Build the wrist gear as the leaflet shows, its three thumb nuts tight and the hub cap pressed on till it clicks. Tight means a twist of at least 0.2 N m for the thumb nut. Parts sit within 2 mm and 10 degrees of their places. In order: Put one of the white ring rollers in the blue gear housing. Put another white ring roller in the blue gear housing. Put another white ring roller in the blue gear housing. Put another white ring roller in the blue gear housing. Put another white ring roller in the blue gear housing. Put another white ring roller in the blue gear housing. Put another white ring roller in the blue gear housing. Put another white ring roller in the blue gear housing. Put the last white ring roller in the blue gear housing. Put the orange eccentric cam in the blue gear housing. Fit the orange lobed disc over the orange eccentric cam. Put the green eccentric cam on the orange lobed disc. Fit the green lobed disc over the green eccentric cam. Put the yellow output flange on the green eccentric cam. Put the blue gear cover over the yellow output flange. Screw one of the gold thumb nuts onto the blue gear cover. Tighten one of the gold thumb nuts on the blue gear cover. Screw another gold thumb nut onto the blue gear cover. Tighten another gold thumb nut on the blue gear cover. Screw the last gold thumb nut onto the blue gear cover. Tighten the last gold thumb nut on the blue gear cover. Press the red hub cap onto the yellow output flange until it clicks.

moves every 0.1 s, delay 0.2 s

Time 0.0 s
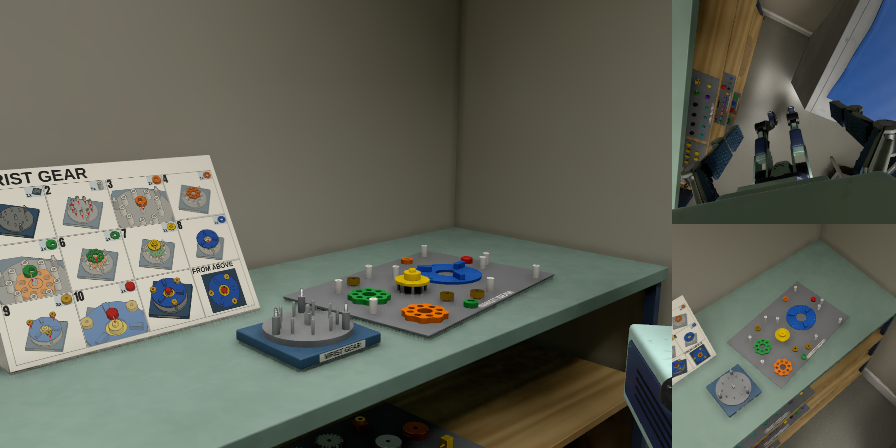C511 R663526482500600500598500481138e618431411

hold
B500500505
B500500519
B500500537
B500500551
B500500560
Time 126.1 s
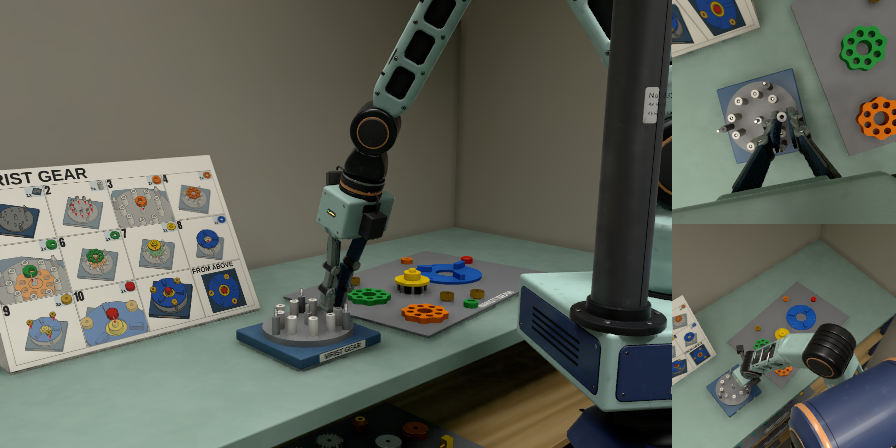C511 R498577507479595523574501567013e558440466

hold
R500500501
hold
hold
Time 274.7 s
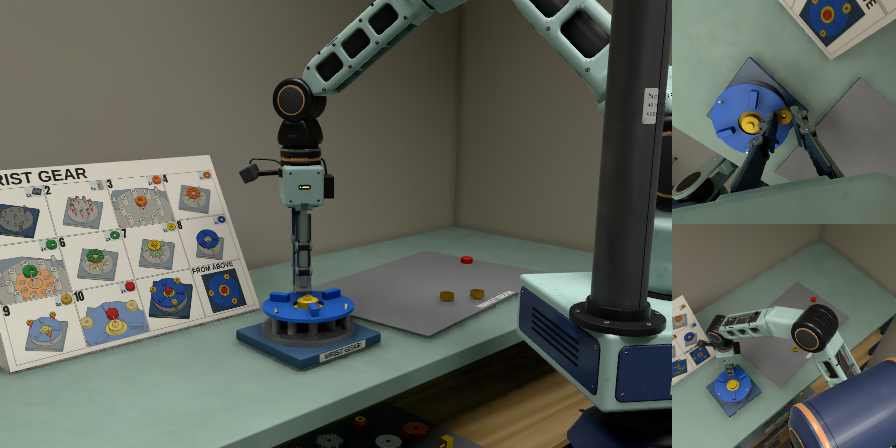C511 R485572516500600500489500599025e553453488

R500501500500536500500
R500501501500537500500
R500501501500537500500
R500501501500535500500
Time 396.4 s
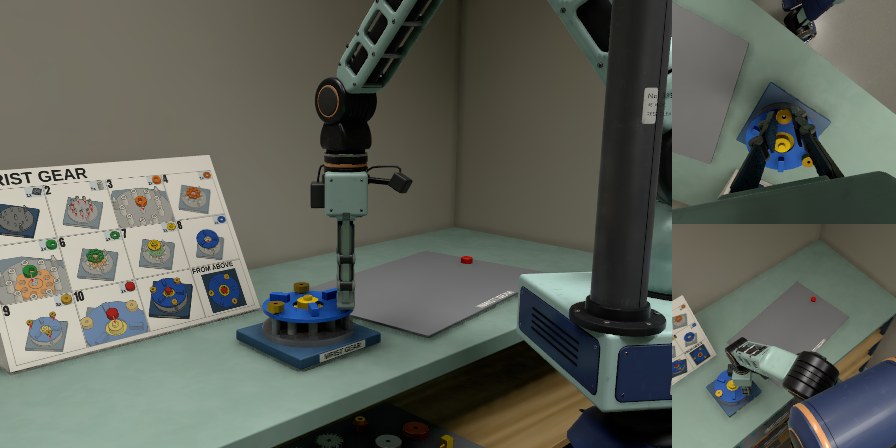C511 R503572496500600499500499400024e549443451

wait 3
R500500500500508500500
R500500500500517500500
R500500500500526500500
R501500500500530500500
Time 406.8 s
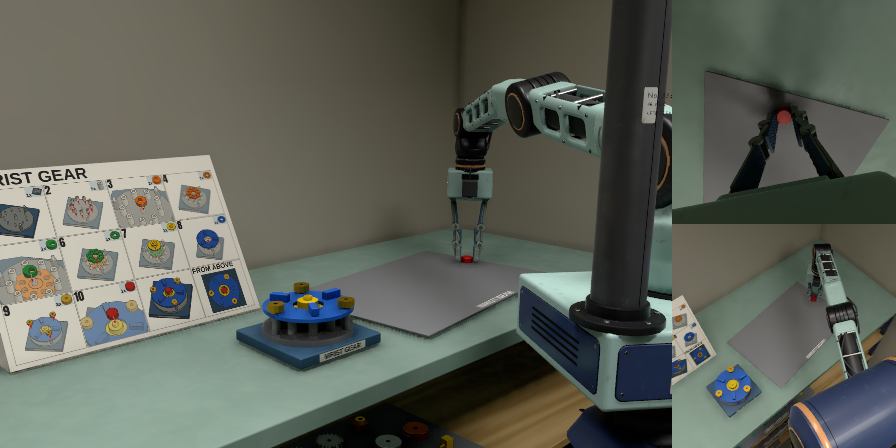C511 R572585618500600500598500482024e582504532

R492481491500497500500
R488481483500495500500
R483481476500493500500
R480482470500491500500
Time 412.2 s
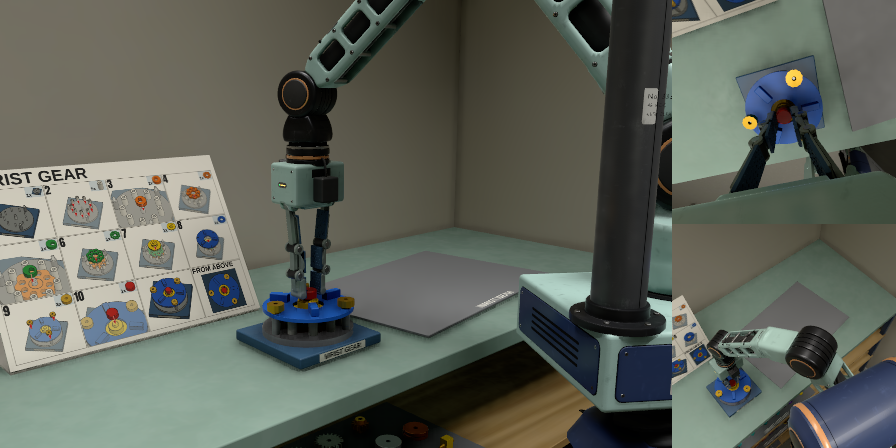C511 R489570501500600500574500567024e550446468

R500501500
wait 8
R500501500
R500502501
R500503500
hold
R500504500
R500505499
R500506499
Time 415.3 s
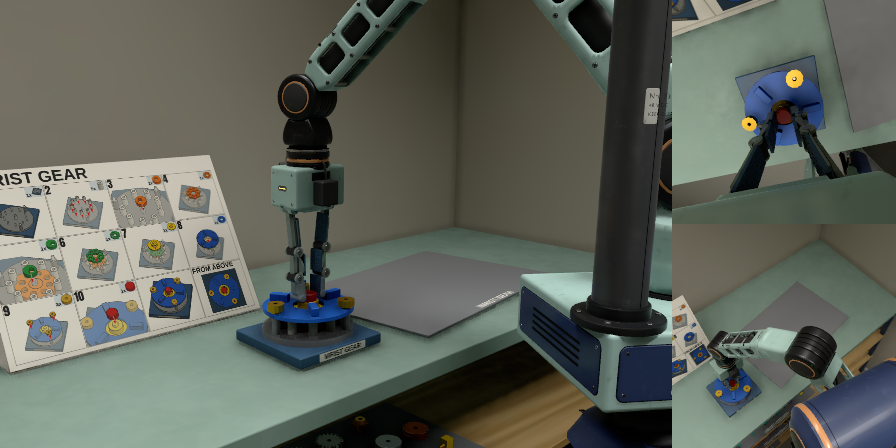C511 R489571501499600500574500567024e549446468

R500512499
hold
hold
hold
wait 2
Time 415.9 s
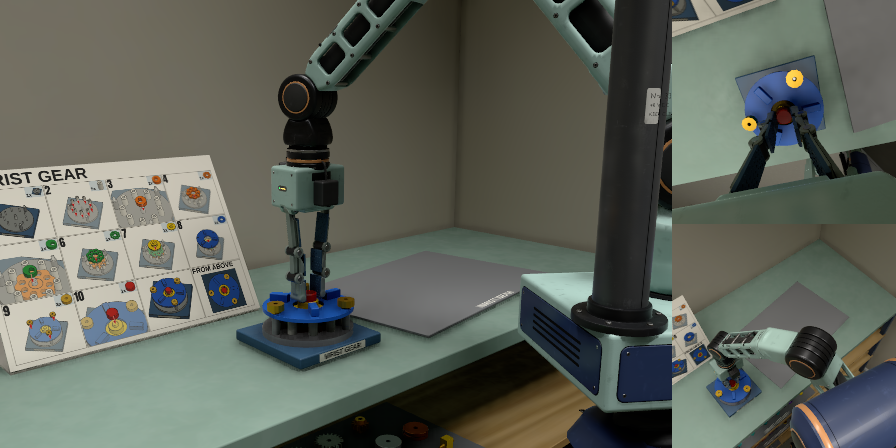C511 R489571501499600500574500567024e549446468

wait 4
R501510499
R501509499
R501507499
R501506499
R500504499
R500502499
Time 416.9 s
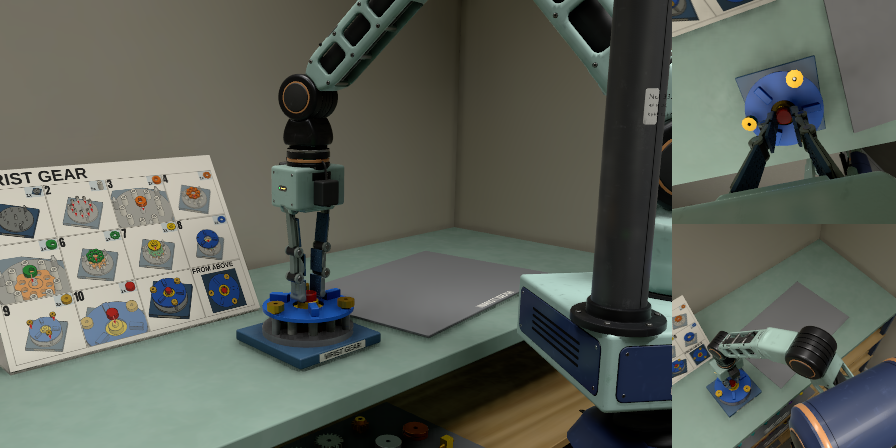C511 R489571501499600500574500567024e549446468

R500501500
R501499500
hold
R501499500
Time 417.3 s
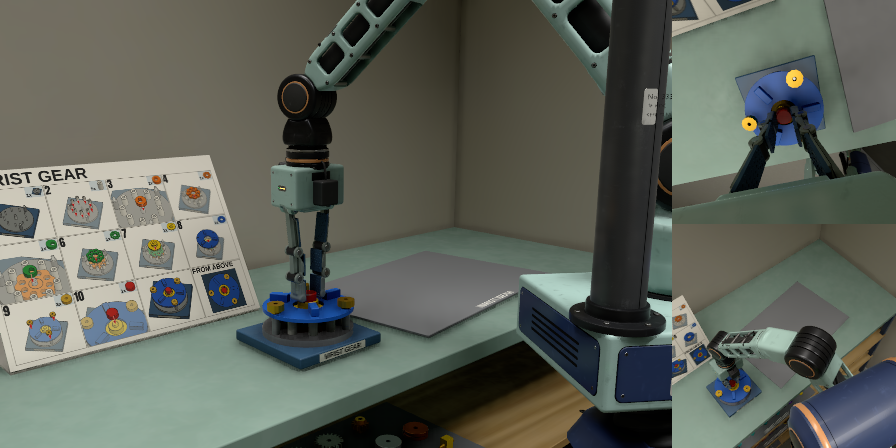C511 R489571501499600500574500567024e549446468

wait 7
R500498500
R500497500
R500496500
hold
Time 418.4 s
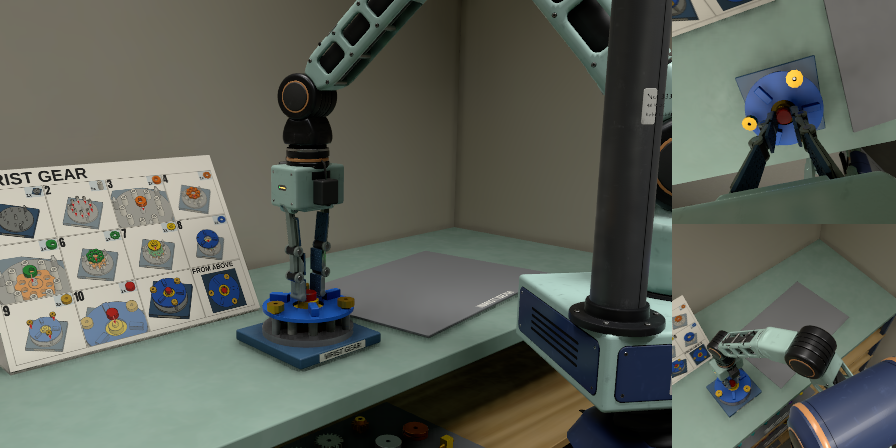C511 R489570501500600500574500567024e549446468

hold
hold
hold
hold
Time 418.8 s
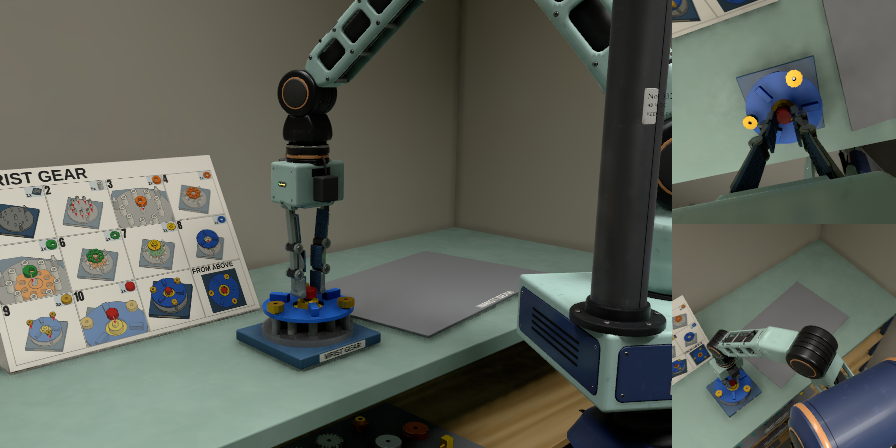C511 R489569501500600500574500567024e550446468

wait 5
R500499500
R500498500
R500495500
R500493500
R500492501
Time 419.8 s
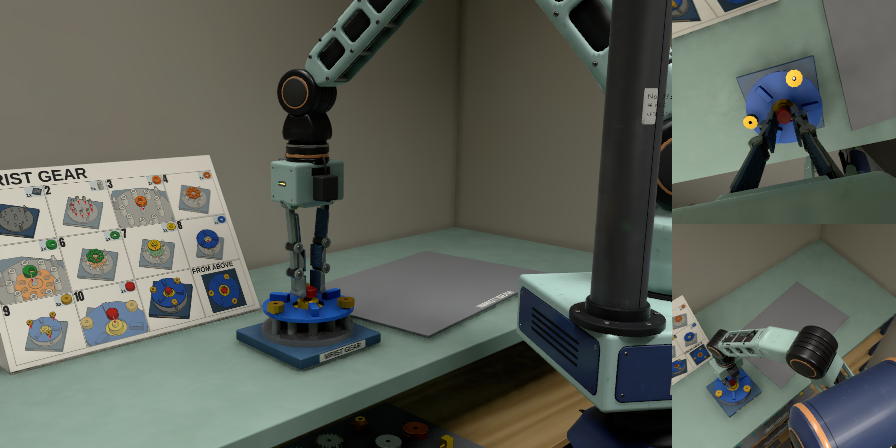C511 R489569501500600500574500567024e550446468

R499492501
R500494500
R500497499
hold
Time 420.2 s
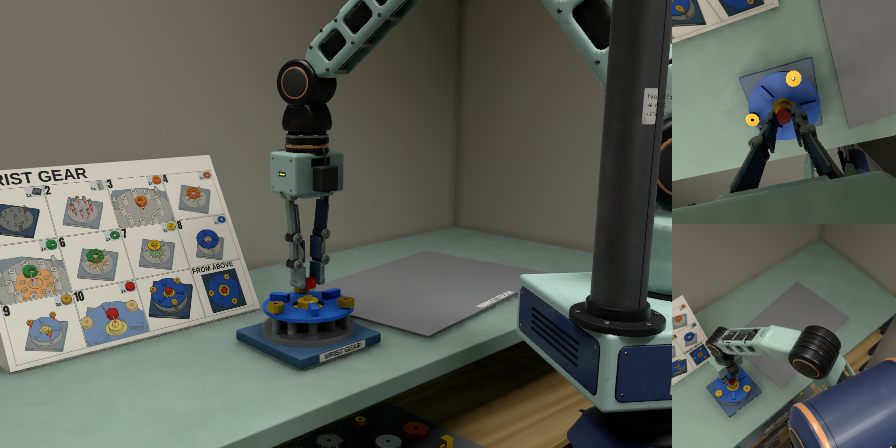C511 R488565501500600500574500567024e552444467

R500502500
R500505500
R500506500
R500506500
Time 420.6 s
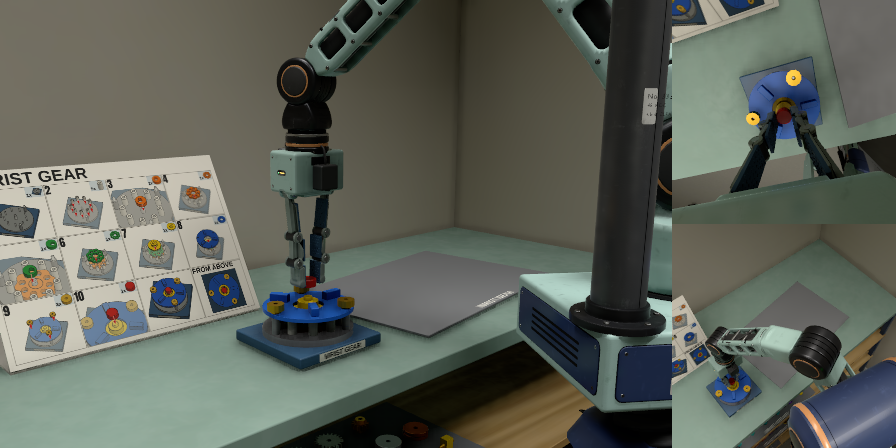C511 R488566501500600500574500567024e551444467

R501506500
R500505500
R500503500
hold
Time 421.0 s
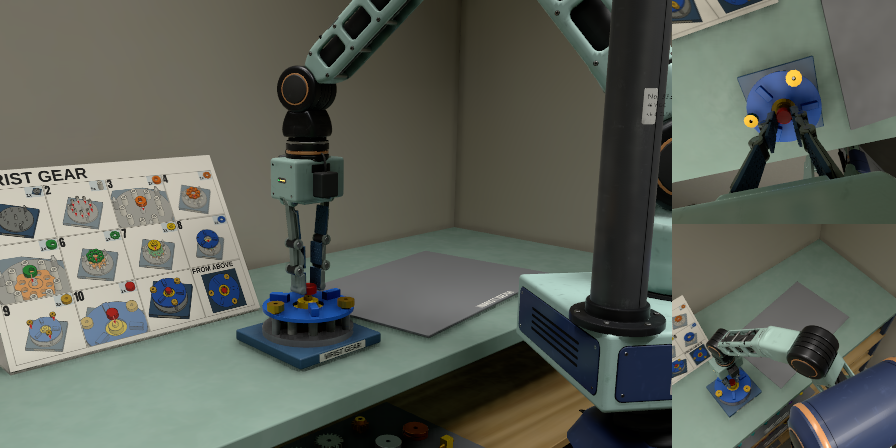C511 R489568501500600500574500567024e550445467

hold
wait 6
R500501500
hold
R500502499
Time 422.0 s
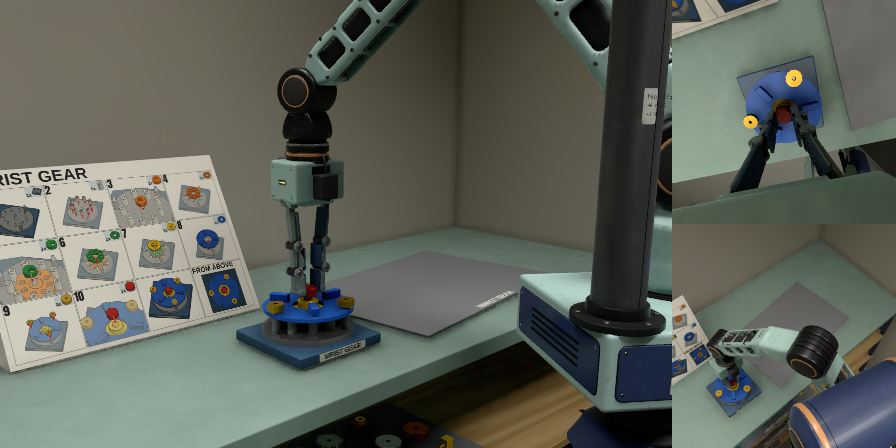C511 R489569501500600500574500567024e550446468

R500503499
R500503499
R500503499
R500503499
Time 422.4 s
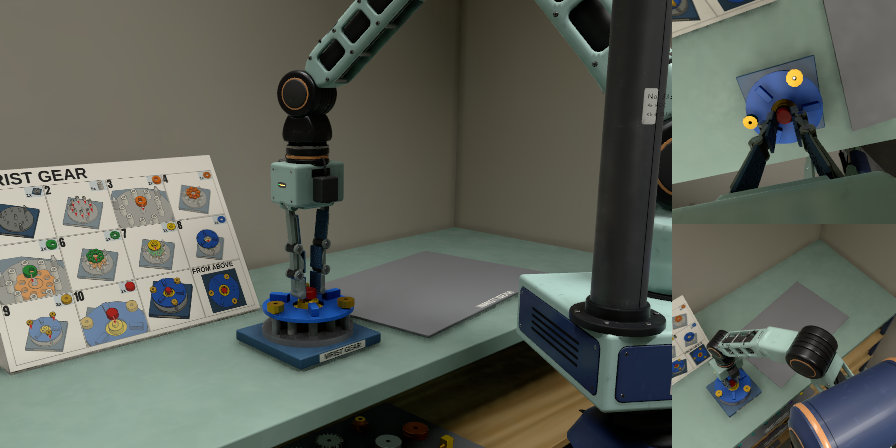C511 R489570501500600500574500567024e550446468

hold
R500501500
hold
hold
hold
R500502499
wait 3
R500503500
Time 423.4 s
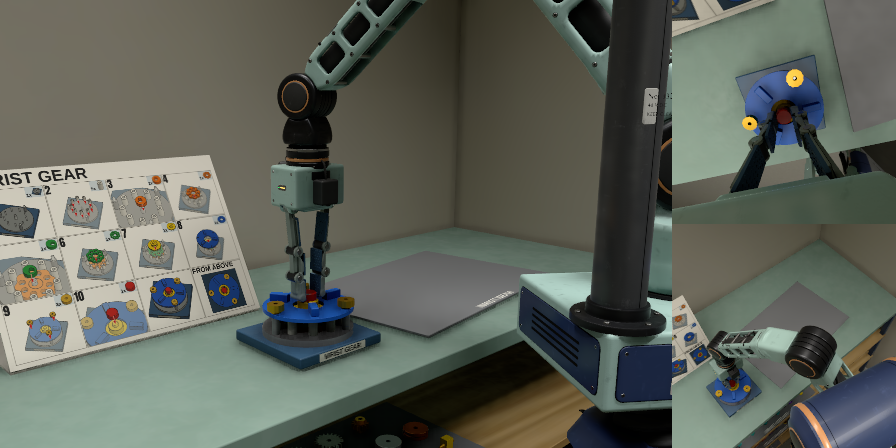C511 R489570501500600500574500567024e549446468

R500504500
hold
hold
R500504499
hold
hold
hold
R500505500
R499506500
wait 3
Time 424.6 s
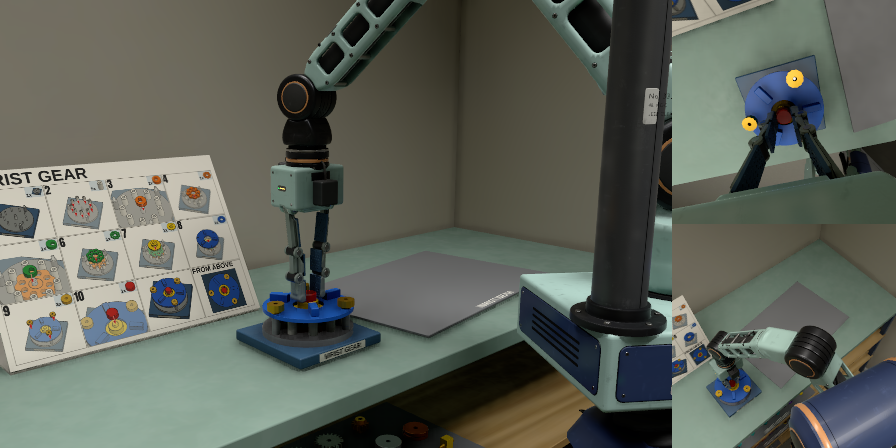C511 R488571501500600500574500567024e549446468

R499506499
R499507499
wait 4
R500506499
R500505499
R500504499
R500503499
R500502499
R500500499
R500499499
hold
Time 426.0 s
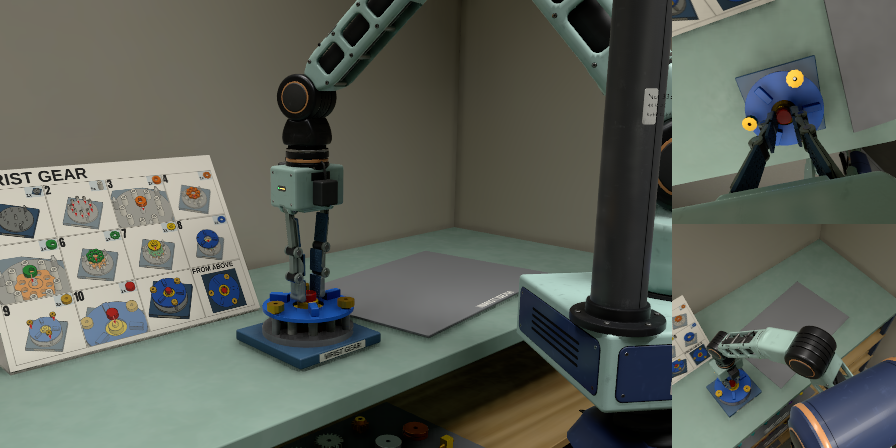C511 R488571501500600500574500567024e549446468

hold
R500498499
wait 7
R500499499499500500515
R500499499499500500507
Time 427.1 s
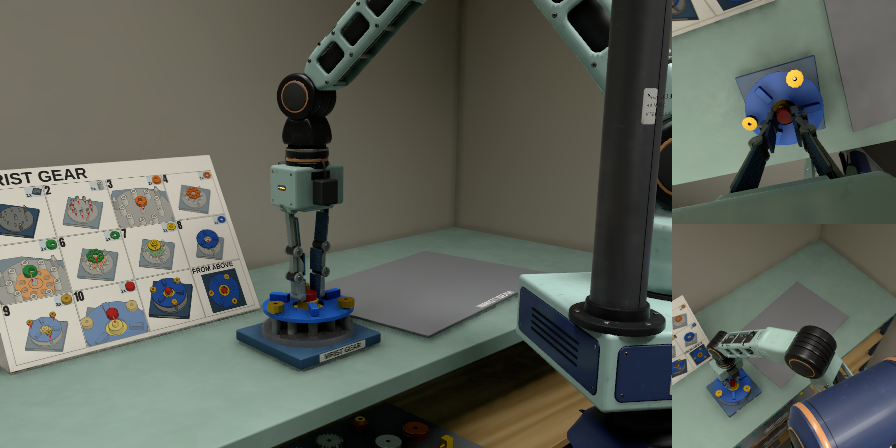C511 R488570501500600500574500567024e549446468

hold
hold
hold
hold
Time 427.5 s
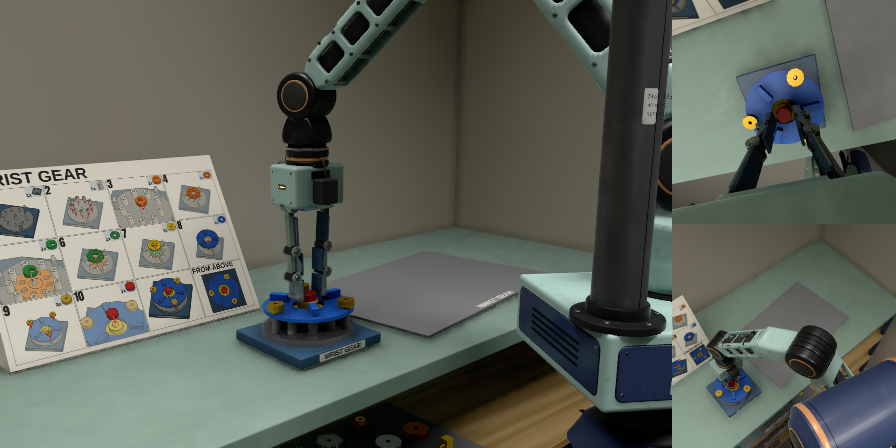C511 R488570501500600499574501567032e549446468

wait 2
R500499500
R501496500
R501491500
R501488501
R500485501
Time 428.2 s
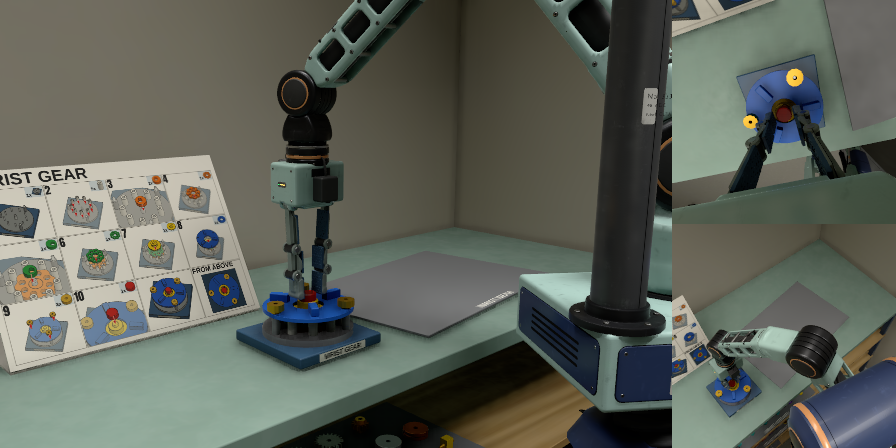C511 R489569501500600499574501567032e550446468

R501482501500500499538
R502477500
R502474499500500500500
R506471496
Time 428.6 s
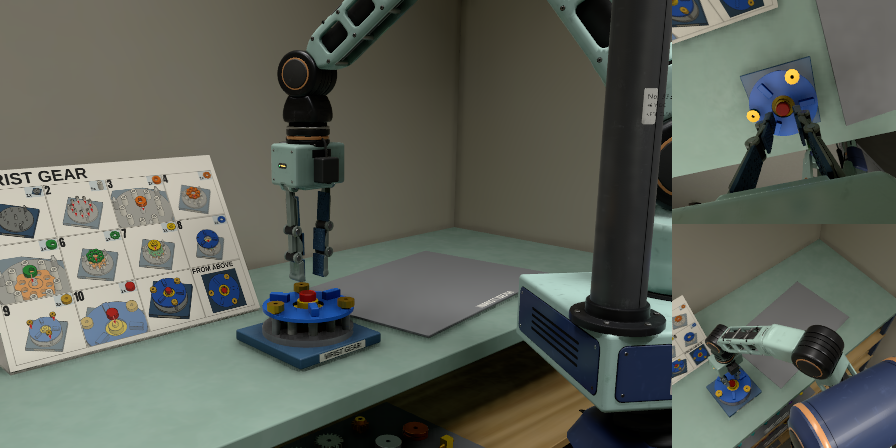C511 R489560501500600499574500567042e554443466

R511472493
R514471491
R515471491
R515473493
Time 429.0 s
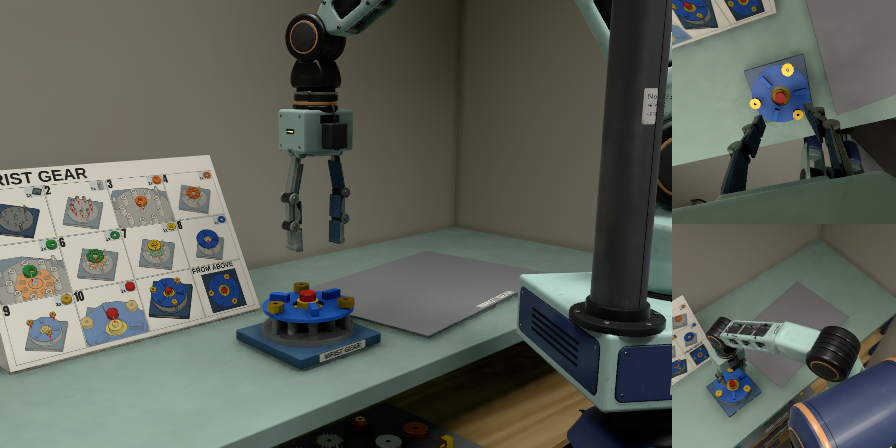C511 R493547498500600500574501567070e563437462

R514476494
R511483495
R507489497
R503496499
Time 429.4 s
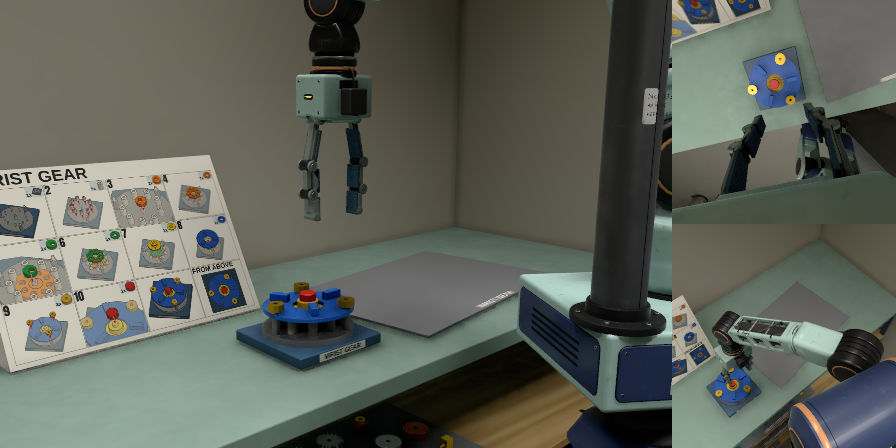C511 R499537496499600500574501567070e570434458

R500499500
hold
hold
hold
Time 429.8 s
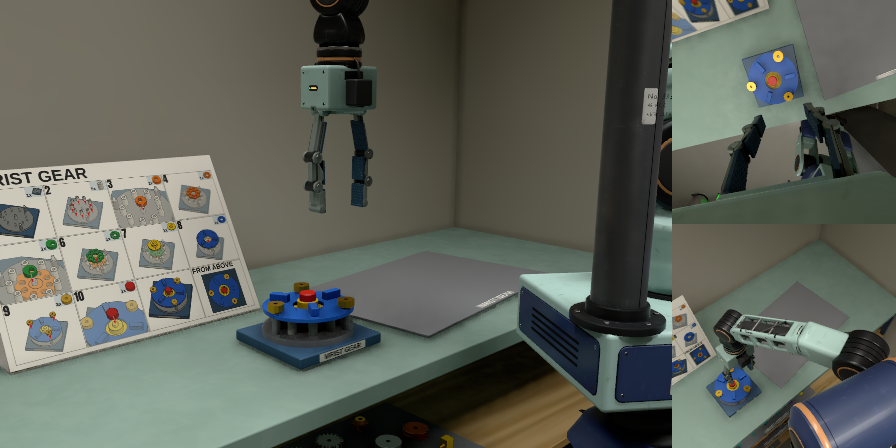C511 R500536495500600499574500567070e572433457

hold
hold
hold
hold
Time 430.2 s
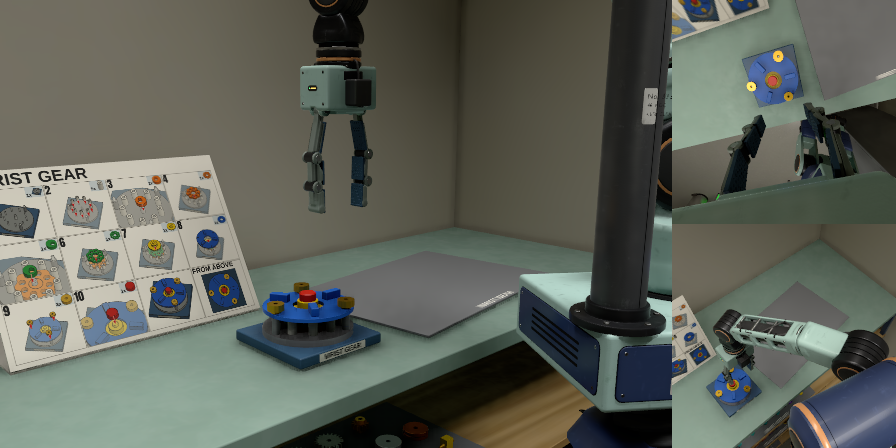C511 R500536495500600499574500567070e572433457

hold
hold
hold
hold
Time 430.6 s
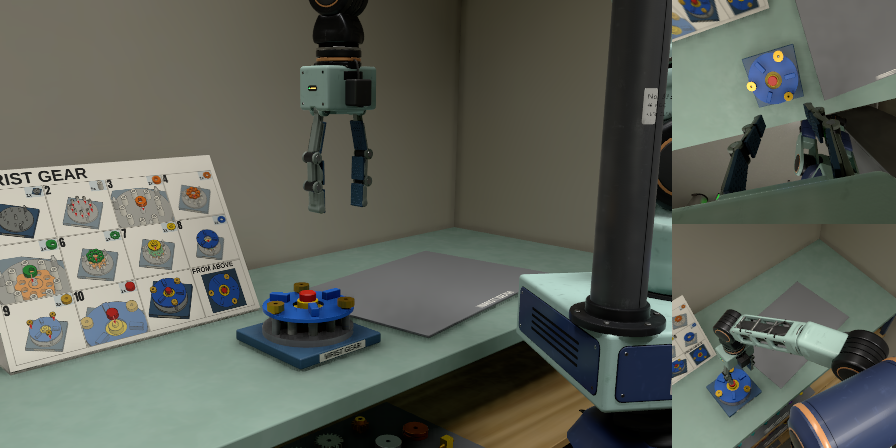C511 R500536495500600499574500567070e572433457

done
